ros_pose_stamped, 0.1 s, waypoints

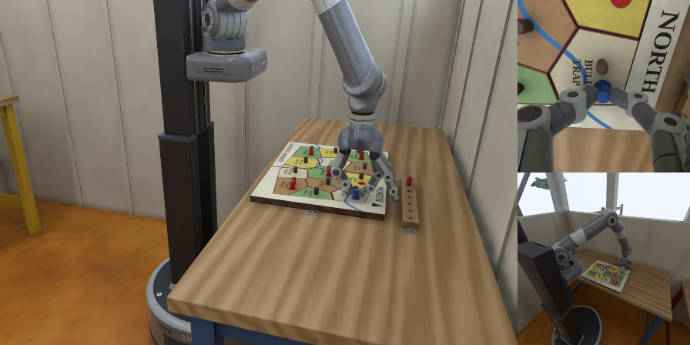R 545 -317 49, 3 0 -100, 100 5 3, 10, tips 0 -19 175, 30 97 176, 0 15 178, -30 95 176. Base. Camera 586 -1352 517, -27 88 -39, 96 29 1
pose: {position: {x: 0.5448, y: -0.3169, z: 0.0486}, orientation: {x: 0.689, y: 0.725, z: 0.010, w: 0.013}}
gripper: {position: 0.0103}
thumb: {thumb_x: 0.0000, thumb_y: -0.0189, thumb_z: 0.1752}
index: {index_x: 0.0303, index_y: 0.0971, index_z: 0.1758}
middle: {middle_x: 0.0000, middle_y: 0.0147, middle_z: 0.1778}
ring: {ring_x: -0.0303, ring_y: 0.0953, ring_z: 0.1763}
base: {forward: 0.0000, left: 0.0000, turn_left: 0.000}

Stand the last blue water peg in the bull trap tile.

pose: {position: {x: 0.5450, y: -0.3171, z: 0.0450}, orientation: {x: 0.689, y: 0.725, z: 0.012, w: 0.009}}
gripper: {position: 0.0000}
thumb: {thumb_x: 0.0000, thumb_y: -0.0092, thumb_z: 0.1709}
index: {index_x: 0.0303, index_y: 0.0967, index_z: 0.1759}
middle: {middle_x: 0.0000, middle_y: -0.0015, middle_z: 0.1704}
ring: {ring_x: -0.0303, ring_y: 0.0950, ring_z: 0.1765}
